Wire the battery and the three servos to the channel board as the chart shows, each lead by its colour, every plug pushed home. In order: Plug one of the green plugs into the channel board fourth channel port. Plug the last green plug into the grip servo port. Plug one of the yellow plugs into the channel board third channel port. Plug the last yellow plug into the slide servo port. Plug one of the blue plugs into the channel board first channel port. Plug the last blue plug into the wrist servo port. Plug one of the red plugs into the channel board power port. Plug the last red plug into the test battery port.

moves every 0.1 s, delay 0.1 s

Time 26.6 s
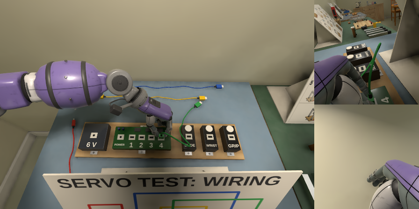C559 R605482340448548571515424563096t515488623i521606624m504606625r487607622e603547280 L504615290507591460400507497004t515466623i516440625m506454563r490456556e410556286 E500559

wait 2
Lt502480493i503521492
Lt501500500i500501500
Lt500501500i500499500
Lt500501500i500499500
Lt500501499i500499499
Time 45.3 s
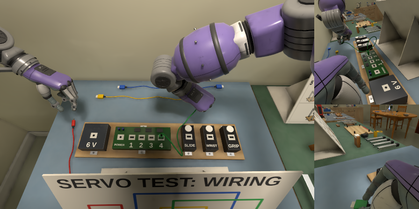C559 R544610319533587537574500433006t515532624i516560626m507545565r490542558e565528304 L430597304507591460400506496014t515474624i515433625m506457574r490460566e382537259 E500559

R512488486486490510500t501514496i502487496
R512489485486490510500t501515495i502486495m500500499r500500499
R513490485486490509500
R513491484485490508500
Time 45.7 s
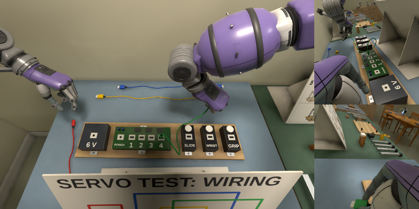C559 R549605313515596522583500445005t516533624i516560626m507545564r490543556e579523300 L430597304507591460400506496014t515474624i515433625m506457574r490460566e382537259 E500559

R513492484485490508500
R513493484484490508500
R513494485484491507500
R512494485484491506500
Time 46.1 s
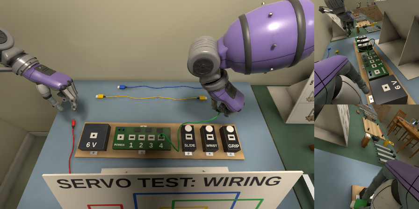C559 R553602305501600502591500458005t516533624i516560626m507545563r490543556e590520294 L430597304507591460400506496014t515474624i515433625m506457574r490460566e382537259 E500559

R511496485484490506500t501510498i501490497
R511497485484489505500t501506499i501493498e511498492
R511499486484490504500m500500501r500500501e506499495
R509501488484490504500t500508498
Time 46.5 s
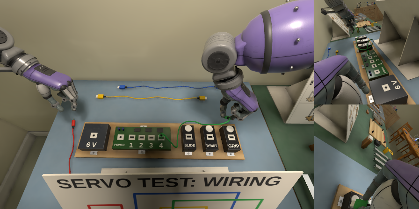C559 R558600298493597478596500471005t516532625i516560626m507545563r490543556e596519290 L430597304507591460400506496014t515474624i515433625m506457574r490460566e382537259 E500559

R509503489483490504500
R508504490483490503500
R507506492483490502500
R504507494485491501500m499500501r500499501
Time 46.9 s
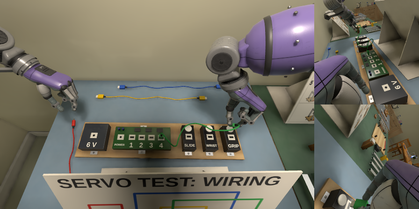C559 R562601292493589455599500485006t516532625i516561626m507545564r490543557e597521289 L430597304507591460400506496014t515474624i515433625m506457574r490460566e382537259 E500559

R503509495486492501500
R502511497490494500500
R502512497494496500500
R501508498
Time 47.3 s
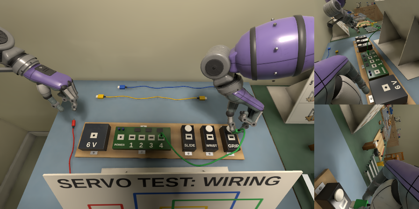C559 R564604290498578438600500497006t516532625i516561626m506545565r490542558e594525292 L430597304507591460400506496014t515474624i515433625m506457574r490460566e382537259 E500559

hold
hold
hold
hold
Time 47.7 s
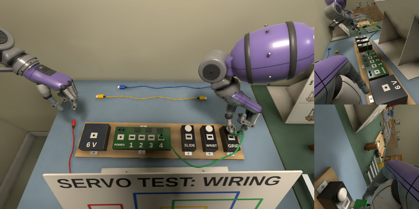C559 R564606289499577436600500499006t516532625i516561626m506545565r490542558e593527292 L430597304507591460400506496014t515474624i515433625m506457574r490460566e382537259 E500559

hold
hold
R500503501497500499500
R500505501495501499500
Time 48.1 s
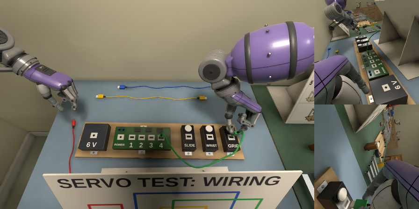C559 R564606289499577436600500499006t516532625i516561626m506545565r490542558e593527292 L430597304507591460400506496014t515474624i515433625m506457574r490460566e382537259 E500559

R501506501494502498500
R501506500495501498500
R500505500
R500504500499500500500
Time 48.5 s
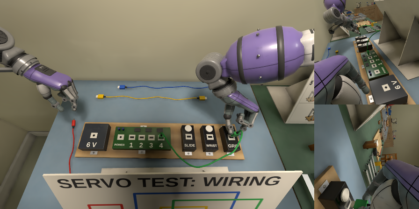C559 R564608289500572430600497497006t516532625i516561626m506545565r490542558e591530294 L430597304507591460400506496014t515474624i515433625m506457574r490460566e382537259 E500559

R500504500
R500504500
R500504500
R500504500501500500500
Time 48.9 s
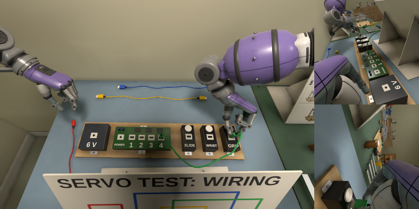C559 R564609289500571430600497497006t516532625i516561626m506545565r490542558e590531294 L430597304507591460400506496014t515474624i515433625m506457574r490460566e382537259 E500559

R500502499508500500500t501509497
R500500497514500499500t502510497i501491497e508489496
R500499497518500499500t502511497i501490497m500500499r500501499
R500499497518500499500t502512496i501488496
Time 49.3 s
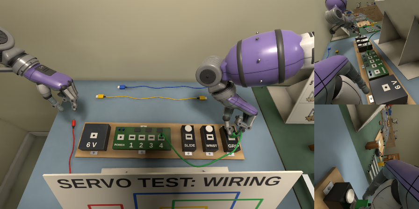C559 R564610289500578437600497497005t515533624i516561626m506545565r490542558e591529293 L430597304507591460400506496014t515474624i515433625m506457574r490460566e382537259 E500559

R500499497518499500500t503513496i502486496m500500498
R500499497518499500500t503515495i502485495r500500499
R500500497511500500500
hold
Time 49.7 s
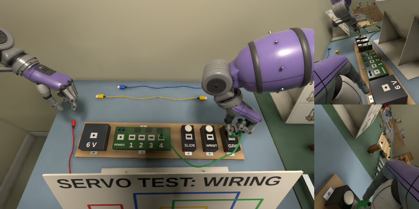C559 R564610289502591459600497497004t514533624i515561626m506545563r490543557e596525290 L430597304507591460400506496014t515474624i515433625m506457574r490460566e382537259 E500559

R500501500501500500500
hold
hold
hold
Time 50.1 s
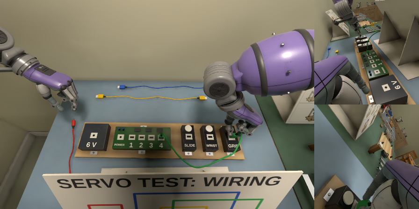C559 R564610288501593462600497497004t514534624i515561626m506545563r490543556e596525290 L430597304507591460400506496014t515474624i515433625m506457574r490460566e382537259 E500559

R500501501t504518494i503481493
Rt505530487i506470486m500500501r500500501
R499503500500500499500t507537481i508463479
R499506500500501498500t507537480i508462479
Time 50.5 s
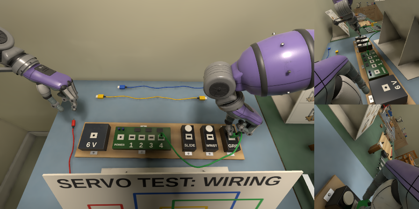C559 R564610288501593462600497497004t515534624i515561626m506545563r490543556e596525290 L430597304507591460400506496014t515474624i515433625m506457574r490460566e382537259 E500559

R499507500500507498500t507537480m500501500r500500499
R499507500500511499500
R500507499500503500500t507536482
R500507499500491501500
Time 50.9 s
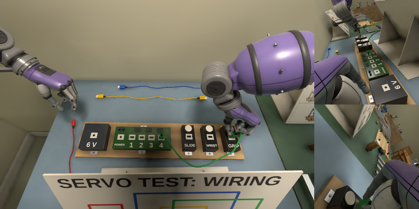C559 R564611289501593462599494489002t514536623i515562626m506545563r490543556e595527291 L430597304507591460400506496014t515474624i515433625m506457574r490460566e382537259 E500559

R500506498500485500500t507535482i509459478m500500499
R501504499500486500500
R501504499500496500500
R501504499500509500500
